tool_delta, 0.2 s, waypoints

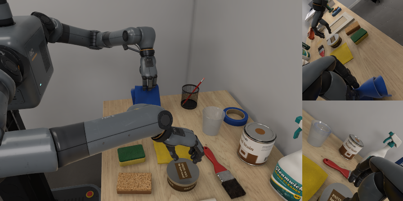R 103 533 491, 14 99 2, 98 -14 16, 34, tips 17 21 124, 26 72 124, 6 72 125, -15 72 121. L -25 505 869, -4 98 19, -23 -20 95, 3, tips 15 -35 124, 24 -54 125, 6 -55 125, -13 -47 121. Camera 642, 0 55 83, 100 0 0

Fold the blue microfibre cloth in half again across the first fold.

R500500500500500500501t500500500i500501501m500500501r500500500 L500519480492500500497t503482494i499513495m500506497r500500500
